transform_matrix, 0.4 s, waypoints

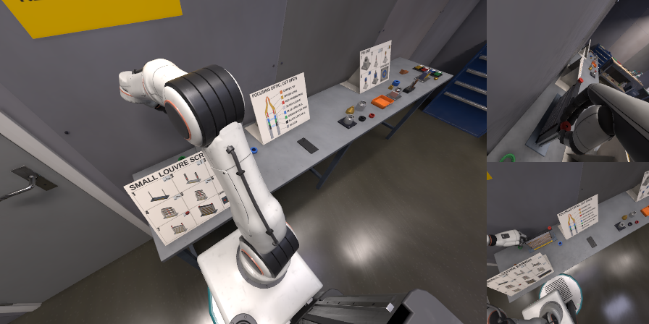R 643 -34 232, 0 0 -100, 0 -100 0, 18, tips 21 47 176, 34 83 178, 9 88 178, -14 61 79, -31 59 72. Base. Head -34 52. Camera 4 115 778, 51 -34 -79, -56 -83 0
matrix: 1.000 0.002 0.003 0.643 0.002 -1.000 -0.004 -0.034 0.003 0.004 -1.000 0.232; gripper: 0.018; thumb: 0.021 0.047 0.176; index: 0.034 0.083 0.178; middle: 0.009 0.088 0.178; ring: -0.014 0.061 0.079; little: -0.031 0.059 0.072
base: 0.000 0.000 0.000
head: -0.592 0.907

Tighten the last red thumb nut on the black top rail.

matrix: 1.000 0.017 -0.004 0.643 0.017 -1.000 -0.001 -0.034 -0.004 0.001 -1.000 0.231; gripper: 0.023; thumb: 0.021 0.044 0.176; index: 0.034 0.086 0.178; middle: 0.009 0.091 0.178; ring: -0.015 0.061 0.079
